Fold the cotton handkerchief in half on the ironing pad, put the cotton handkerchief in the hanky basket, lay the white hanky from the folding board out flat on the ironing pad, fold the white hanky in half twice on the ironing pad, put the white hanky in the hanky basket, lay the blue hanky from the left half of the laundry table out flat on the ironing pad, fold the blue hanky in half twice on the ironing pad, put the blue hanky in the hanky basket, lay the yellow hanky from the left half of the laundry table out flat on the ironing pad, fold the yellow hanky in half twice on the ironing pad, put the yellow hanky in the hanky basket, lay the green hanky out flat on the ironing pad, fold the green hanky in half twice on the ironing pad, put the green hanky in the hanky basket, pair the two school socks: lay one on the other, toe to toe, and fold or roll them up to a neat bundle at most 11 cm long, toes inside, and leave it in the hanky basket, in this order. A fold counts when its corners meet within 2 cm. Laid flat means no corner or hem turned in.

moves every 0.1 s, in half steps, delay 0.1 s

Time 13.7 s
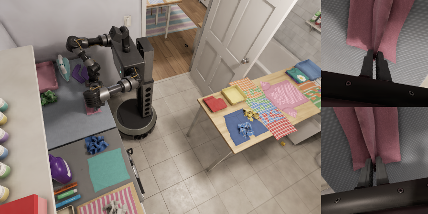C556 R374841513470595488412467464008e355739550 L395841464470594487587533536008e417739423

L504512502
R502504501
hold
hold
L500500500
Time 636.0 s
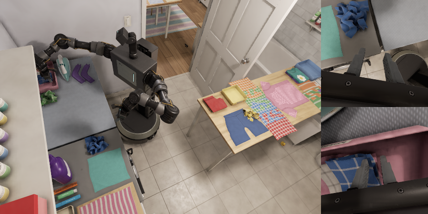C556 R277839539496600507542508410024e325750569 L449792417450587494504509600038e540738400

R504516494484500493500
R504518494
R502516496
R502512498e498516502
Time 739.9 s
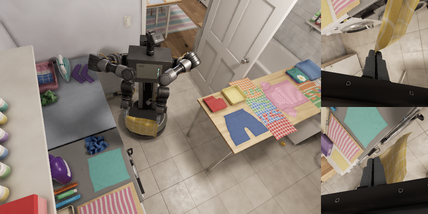C556 R466766408491585448514553583002e421706468 L521766398491585448514553584002e573695477

R502502497 L502502497 B483501485
B490501491
L507502497 B497501495
R503502495 B500501491
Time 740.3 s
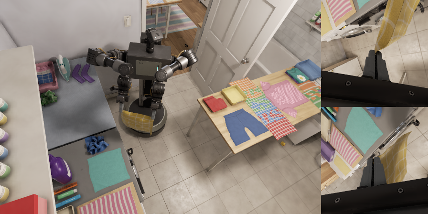C556 R460766416489585448518553583002e417706481 L515766405489585448517553583002e569695481

B501501481
B500501469
R494498503 L492498502 B500501459
R493498505 B500501451
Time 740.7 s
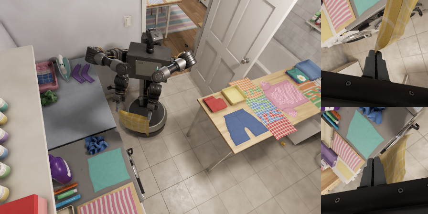C556 R449766419484585449524553581002e410706488 L502766404485585449524553581002e563695476

B500501444
L500500500 B500501437
B501501431
B501501427
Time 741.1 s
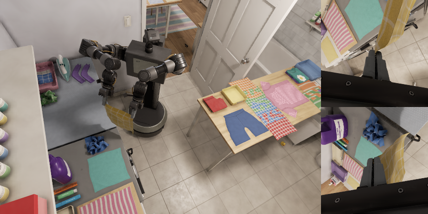C556 R426766430477585452537553576002e401706502 L477766406477585452536553577002e550695470

L498500501 B500501422
B500501420
R499498504 B501501420
B501501421
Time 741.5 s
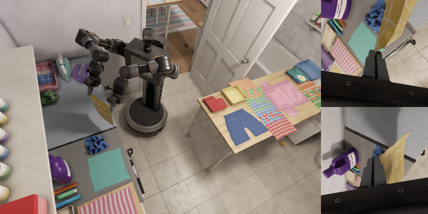C556 R396766453466585459554553566002e389706528 L440766418467585459553553566002e527696462

B501501423
L500498502 B501501429
B501501433
L502498500 B501501440
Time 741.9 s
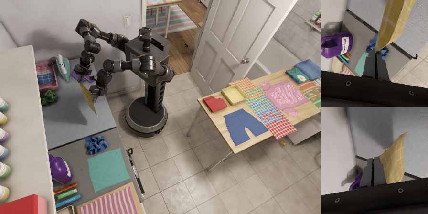C556 R374766481458585468567553552002e383706556 L408766437458585467567553552002e502696461

B501501448
R503500497 L503500497 B501501457
B501502466
B501502476
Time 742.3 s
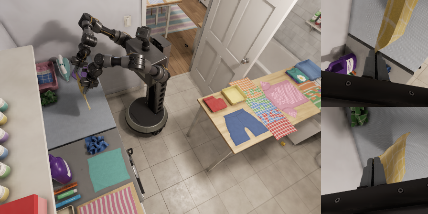C556 R362766503453585475575553540002e384706579 L389766454454585474574553541002e483695463

R501500497 B501502487
R503500495 L503500497
hold
R501498497500498500500
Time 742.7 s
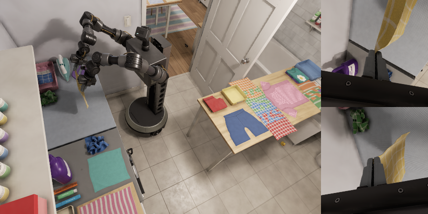C556 R361766506453585476575553539002e384706581 L386766457453585476575553539002e481695463

hold
hold
hold
hold
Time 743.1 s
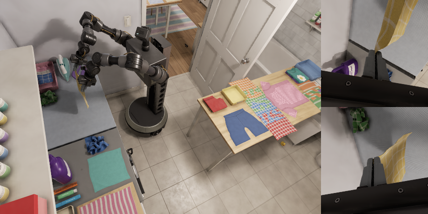C556 R361766506453585475575553539002e384706582 L386766456453585476575553539002e481695463

R502500499
hold
hold
B500500500
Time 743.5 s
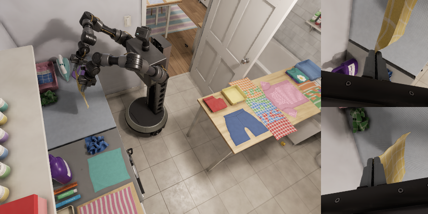C556 R361766506453585475575553539002e384706582 L387766456453585476575553539002e481695463

hold
hold
E493500
E471500
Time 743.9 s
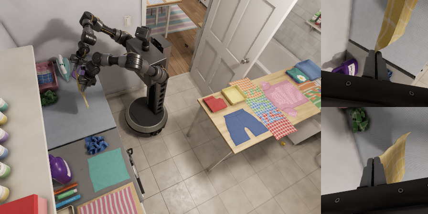C556 R361766506453585475575553539002e384706582 L387766456453585476575553539002e481695463

E439500
E410500
E394500
E399500
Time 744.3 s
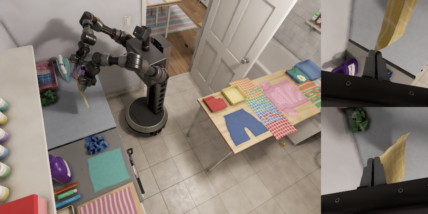C556 R361766506453585475575553539002e384706582 L387766456453585476575553539002e481695463

E424500
hold
hold
hold
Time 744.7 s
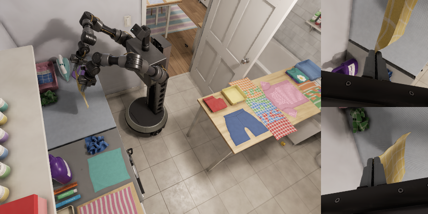C556 R361766506453585475575553539002e384706582 L387766456453585476575553539002e481695463

hold
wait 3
R492502494 L492502494
R481506485e504498491 L481506485e483518492
R468510476e511496486 L468510476e472530487
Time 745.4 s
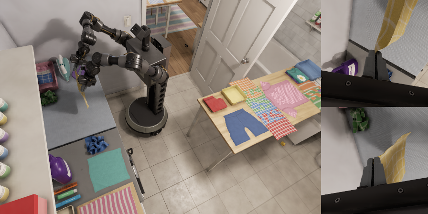C556 R360766506453585475575553539002e384707581 L386766456453585476575553539002e480696463

R460512470e513494480 L461512468
R459512469e511500476 L460512467
R460510470e502512474 L460510467e465532496
R460510470 L460510470e462540494
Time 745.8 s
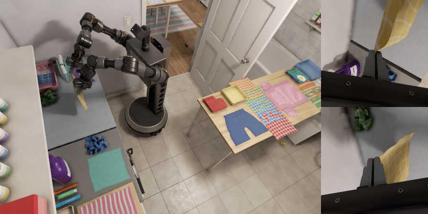C556 R353768500453585476575553540002e386706577 L379768450453585476575553539002e474702462

R457510470 L460512470
R459514469 L459514469
R459514471 L459512469
R459516471 L459514471e457544510
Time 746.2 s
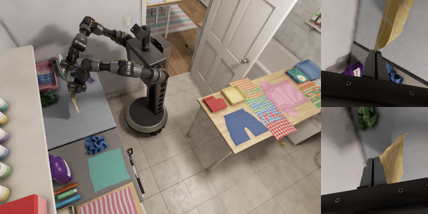C556 R343771493453585476575553540002e385712569 L369771443453585476575553539002e464711463

R458516476 L459518474e456548512
R458522476 L458522476e454554518
R459524479 L459524474e451558525
R459524479 L460526477
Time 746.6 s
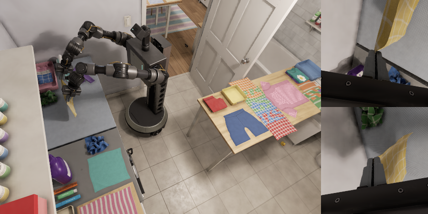C556 R334775488453585476575553540002e385717562 L361775438453585476575553539002e454722466

R459522479 L460526477
R461526478 L460528480
R466530482 L466530485e464564528
R482538491 L482536491
